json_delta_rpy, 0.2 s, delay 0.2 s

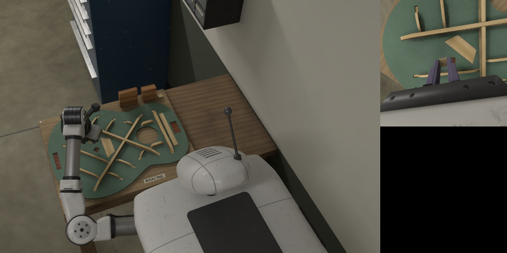R 667 224 55, 23 -20 -95, -65 -76 0, 17. Base. Camera -342 364 1404, 54 -30 -78, -40 -91 7

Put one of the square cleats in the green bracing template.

{"arm": {"position": {"x": -6.3, "y": 29.1, "z": -2.7}, "rotation": {"roll": 0.1, "pitch": -0.4, "yaw": -1.8}, "grip": 0.00}}
